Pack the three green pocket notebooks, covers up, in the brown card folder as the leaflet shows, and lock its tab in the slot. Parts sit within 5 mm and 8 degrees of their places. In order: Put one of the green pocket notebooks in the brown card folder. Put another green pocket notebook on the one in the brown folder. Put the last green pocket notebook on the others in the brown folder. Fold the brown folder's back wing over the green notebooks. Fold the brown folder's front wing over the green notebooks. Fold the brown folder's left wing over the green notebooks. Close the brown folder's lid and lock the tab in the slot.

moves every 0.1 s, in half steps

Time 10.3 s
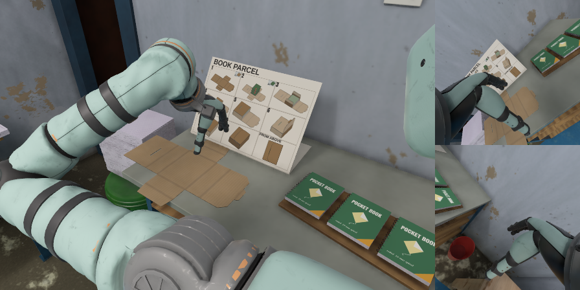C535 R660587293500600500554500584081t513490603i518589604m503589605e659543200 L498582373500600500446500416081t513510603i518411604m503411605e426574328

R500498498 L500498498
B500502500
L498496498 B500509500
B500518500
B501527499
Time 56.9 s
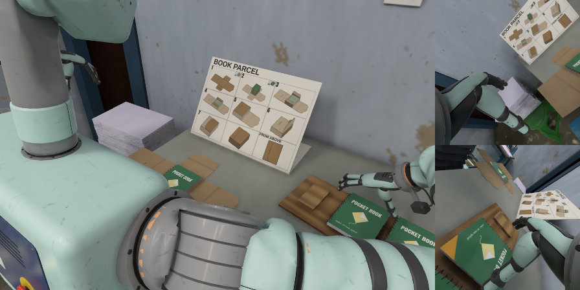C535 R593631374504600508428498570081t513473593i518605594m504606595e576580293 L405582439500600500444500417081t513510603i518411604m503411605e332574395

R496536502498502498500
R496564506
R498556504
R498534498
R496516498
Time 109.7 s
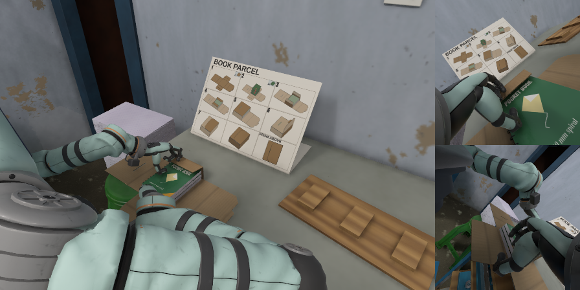C535 R455642378486594531471466589025t514514591i514565591m506536563e526590301 L466641421538593498429528436025t513486590i513435591m505463562e362628405

R487520475508468496500
R489524480510468500500 Lt498503501
R491530484514470505500
R492534488516474509500
R494536496510484506500
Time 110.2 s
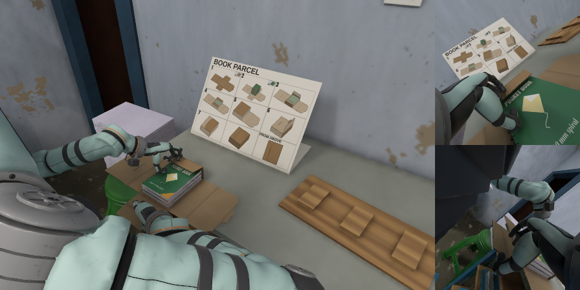C535 R452650373475589537449455574025t514514591i514565591m506536563e525593295 L466641421538593498429528436025t513487591i513435591m505463562e362628405

R494534504
R488520512
R481506517 Lt499503501
R475498519
R475490519
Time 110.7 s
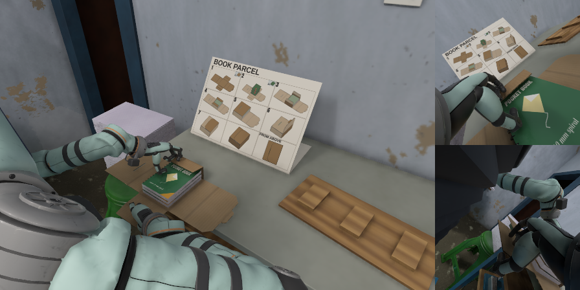C535 R448654377474589537449455573025t514514591i514565591m506536563e522598298 L466641421538593498429528436025t514487591i513435591m505463562e362628405

R487468514500508500500e503490520
R500446508500516502500
R510442510502526504500 Lt499503501
R515446517504534506500t499499500i499501500
R521448523504536510500t499498500
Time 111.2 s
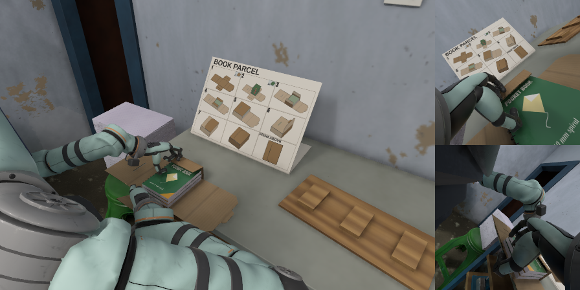C535 R450641381479588543468452582026t513513591i513566591m506536563e522598297 L466641421538593498429528436025t514487591i513435591m505463562e362628405

R523452529504536510500t499497500i500503500
R527458533506536510500t499497499i500503500e482526493
R529462535506536512500t498497499
R531462537505536514500t500494502i500504503 Lt499503500
R534464539505534514500t499495502i499503502
